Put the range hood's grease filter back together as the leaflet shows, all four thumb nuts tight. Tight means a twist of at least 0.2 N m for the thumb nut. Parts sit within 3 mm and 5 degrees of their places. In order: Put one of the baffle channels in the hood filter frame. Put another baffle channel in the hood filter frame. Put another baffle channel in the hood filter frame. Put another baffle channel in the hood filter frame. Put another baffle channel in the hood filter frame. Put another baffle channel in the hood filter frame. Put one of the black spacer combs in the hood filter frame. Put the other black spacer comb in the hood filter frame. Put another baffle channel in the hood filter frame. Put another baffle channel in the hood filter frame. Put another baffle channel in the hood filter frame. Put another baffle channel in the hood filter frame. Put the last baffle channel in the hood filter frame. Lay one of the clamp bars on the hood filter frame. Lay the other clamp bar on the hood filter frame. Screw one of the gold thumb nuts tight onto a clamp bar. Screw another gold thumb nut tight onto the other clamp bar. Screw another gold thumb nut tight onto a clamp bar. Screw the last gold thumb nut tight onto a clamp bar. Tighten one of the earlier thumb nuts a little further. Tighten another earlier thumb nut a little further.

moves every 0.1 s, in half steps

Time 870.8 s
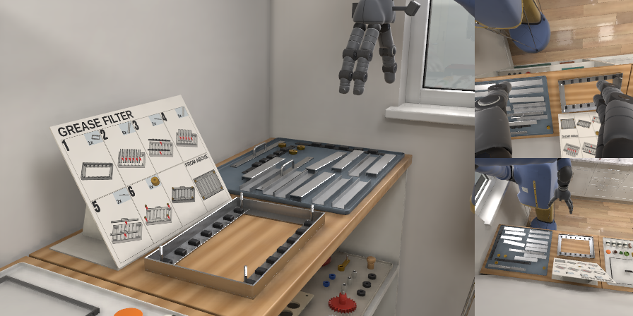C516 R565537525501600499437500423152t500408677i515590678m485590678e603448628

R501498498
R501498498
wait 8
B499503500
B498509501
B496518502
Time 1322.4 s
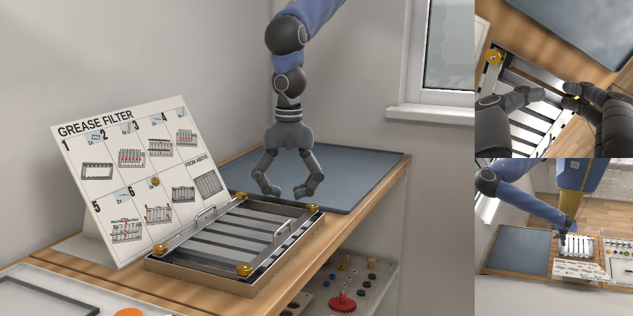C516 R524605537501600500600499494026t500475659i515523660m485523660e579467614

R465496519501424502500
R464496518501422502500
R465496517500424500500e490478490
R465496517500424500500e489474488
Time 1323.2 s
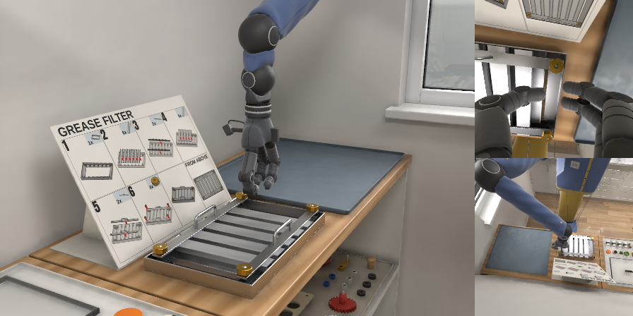C516 R506605548500600500537500593026t500475659i515523660m485523660e572457607

R451498524500434500500
R459494521500460500500
R470496513
R485496506
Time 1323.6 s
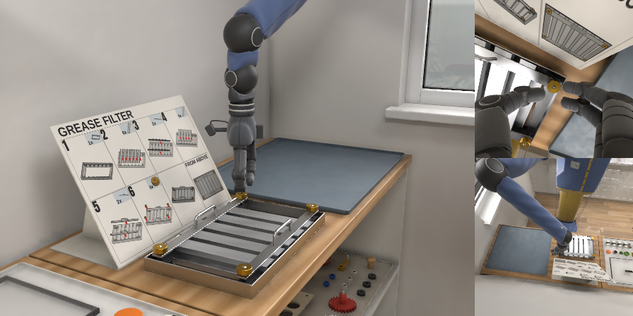C516 R497605552500600500513500599026t500475659i515523660m485523660e569454604

hold
hold
hold
hold
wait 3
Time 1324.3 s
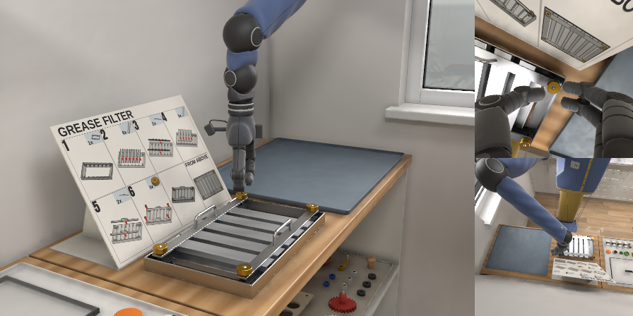C516 R497605552500600500513500599026t500475659i515523660m485523660e569454604

R502498496
hold
hold
hold
R498508497
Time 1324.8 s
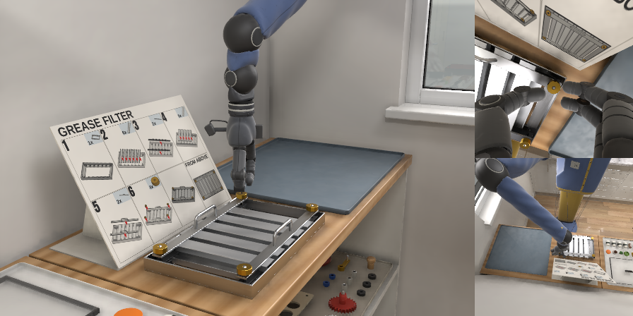C516 R497605552500600500513500599026t500475659i515523660m485523660e569454604

R497518495
R498520497
R499514498
R501510497501500502500
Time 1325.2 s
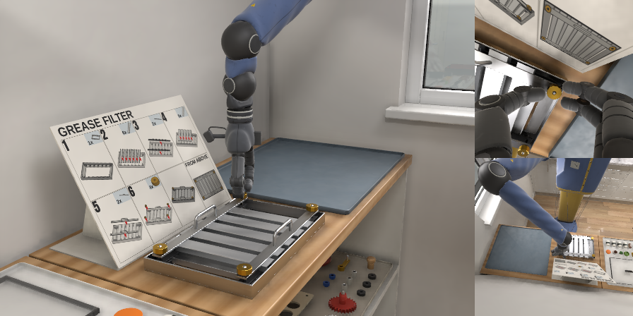C516 R497609552500600500513500599026t500475659i515523660m485523660e568458603

R502506496
hold
hold
hold
Rt500506500i500495500m500495500
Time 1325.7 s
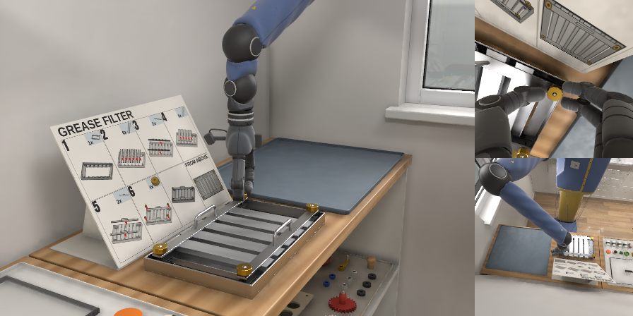C516 R497610552500600500513500599026t500475659i515523660m485523660e568458604

hold
Ri500495500m500495500
Rt500499500i500495500m500495500
Ri500495500m500499499
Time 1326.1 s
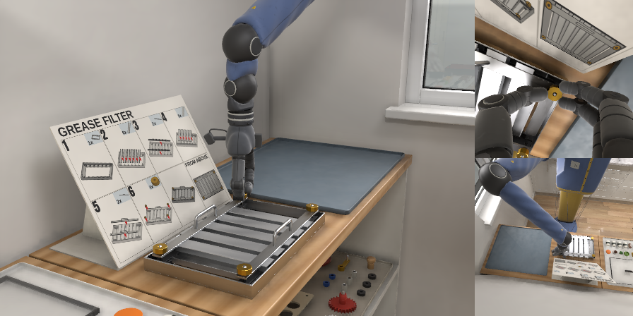C516 R497610552500600500513500599017t500479659i515518660m485519661e568458604

Ri500495500
R501498497t500502498i500499499m500497498
Rt500507497i500497498m500494498
Rt500509496i500495497m500493498
Rt500509496i500494497m500492497
R501498497500516500500i500494496m500491496
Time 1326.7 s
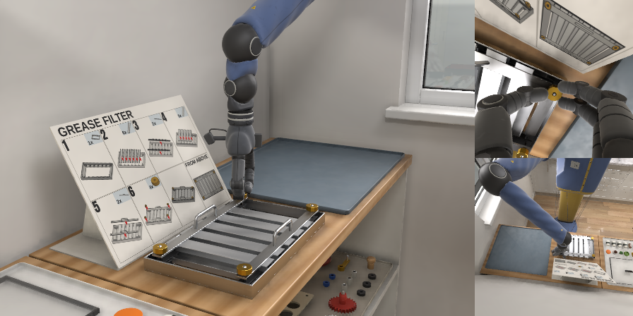C516 R497610552500600500513500599015t500479658i515516660m485518660e568458604

R501498497500544500500t500509496i500492496m500490496
R501498497500562500500e508524512
R501498497500568500500t500511495i500491495m500488495
R501498497500570500500t500512494i500490494m500487494
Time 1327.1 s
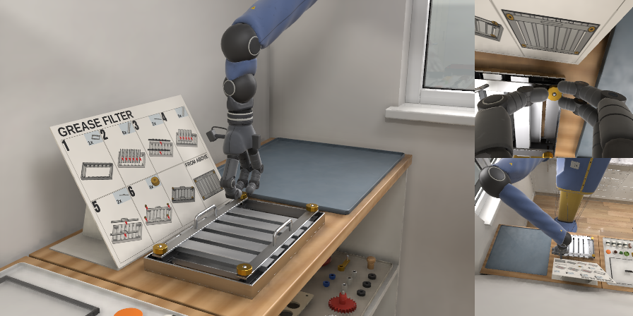C516 R497610552500600500552500586015t500480658i515515660m485518661e569462606

R501498497501568502500
R502498496501568502500i500489494
R502498496500570500500
R502498496500568500500e508526509
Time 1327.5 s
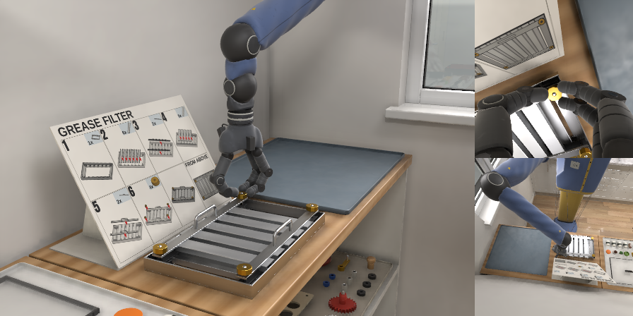C516 R497610552500600500587500549015t500480658i515515661m485518661e572469609

R502498496500568500500
R499498496500554500500
R499498496500526500500
hold
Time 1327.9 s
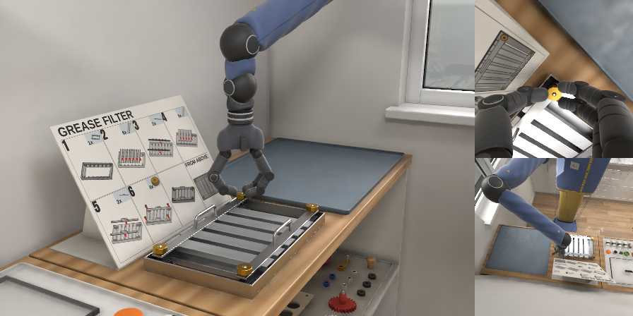C516 R497610553500600500599500514014t500480658i515515661m485518661e573472610

hold
R499498496501528502500
R499498496501556502500
R499498496500566500500
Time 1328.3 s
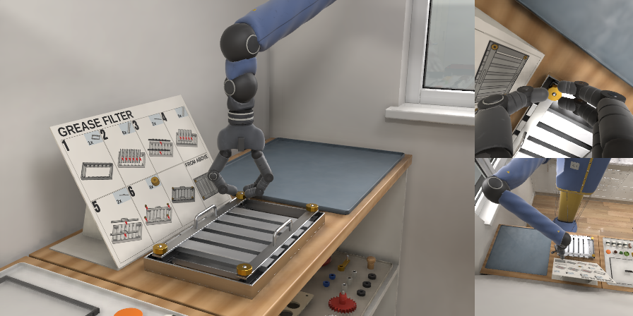C516 R497610553500600500600500493014t500480658i515515661m485518661e574474611

R499498496500566500500
R499498496500568500500e505522507
R499498496501568502500
R498498494501566502500
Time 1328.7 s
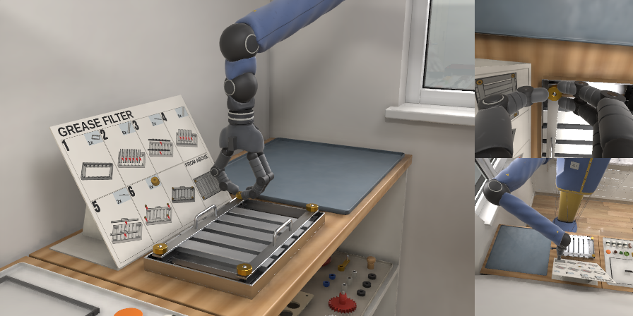C516 R497610553500600500587500451014t500480658i515515661m485519661e575479612

R498498494500562500500
R498498494500540500500
hold
hold
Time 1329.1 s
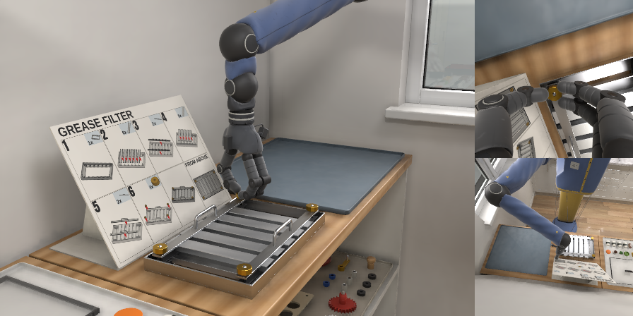C516 R498610553500600500564500424014t500480658i515515661m485518661e576482613

hold
Rt500506497i500495496m500493497
R497496495t500501500i500499500m500499500
Rt500498500i500502500m500501500
R497494495t500497500i500503500m500503500
R498490494t500495500i500505500m500504500
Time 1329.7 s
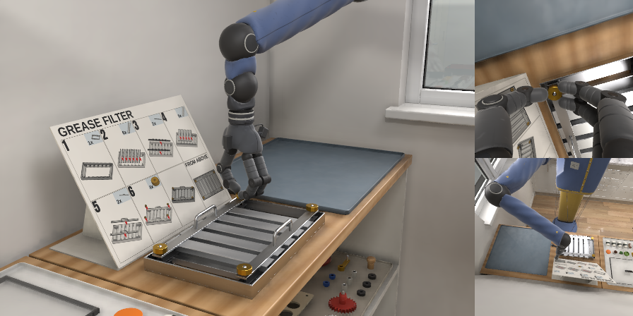C516 R497610553500600500564500423016t500479658i515516661m485519661e576482613

R500486493t500492500i500511499m500508499
R504474485t500486502i500518499m500514499
R508462470t500485508i500523512m500521512
R512452448t500476518i500523517m500523517e486470490
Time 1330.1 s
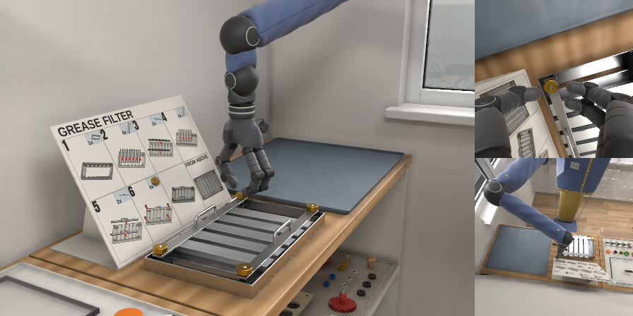C516 R498606550500600500564500423039t500468660i515530661m485530661e576480612

R518448427t500483515e471438476
R521448418i500508507m500508507e468438471
R523448414t500495503m500502502e471452472
R523450414t500499500e465442463
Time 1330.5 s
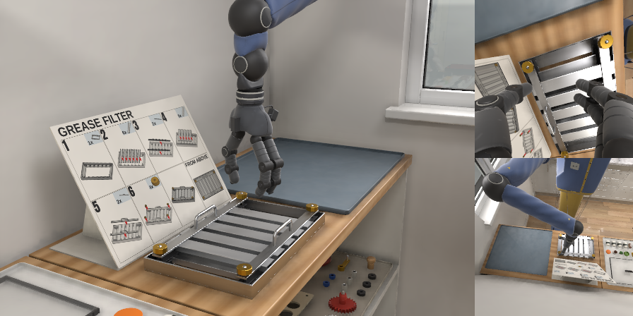C516 R502594532499600501564501423081t500447677i515550678m485551678e569467606

R522450416t500501499e464438459
R523450414e468456461
R524454415e472476466
R521450418e472472466
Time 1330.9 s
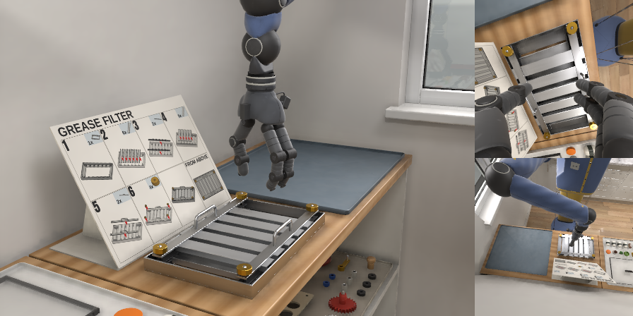C516 R507583514499600501564501423080t500448677i515550678m485551678e562456597

R520454420e469442451
R518462431e474440452
R515468444e483466468
R512476458e489486481
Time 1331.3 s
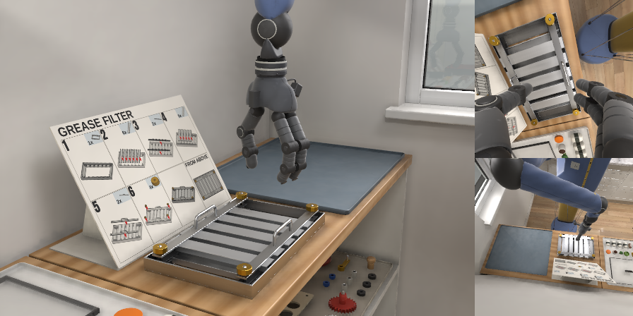C516 R511576501500600501564501423080t500448676i515550678m485551678e556446587

R508482473e493494490
hold
R501498494
hold
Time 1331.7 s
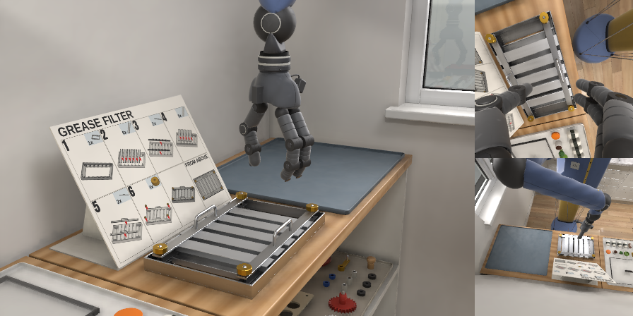C516 R512573496500600500564500423080t500448676i515550678m485551678e554444585

hold
hold
hold
hold
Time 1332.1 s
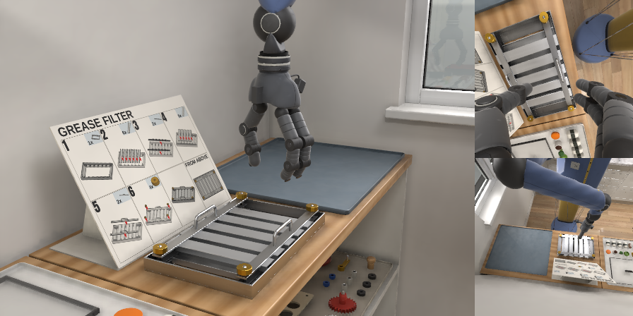C516 R512573496500600500564500423080t500448676i515550678m485551678e554444585

hold
hold
hold
hold
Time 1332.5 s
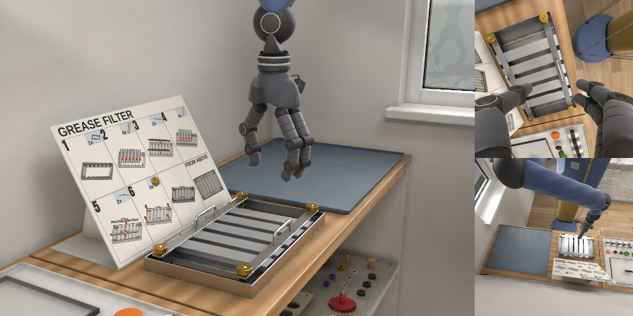C516 R512573496500600500564500423080t500448676i515550678m485551678e554444585

done
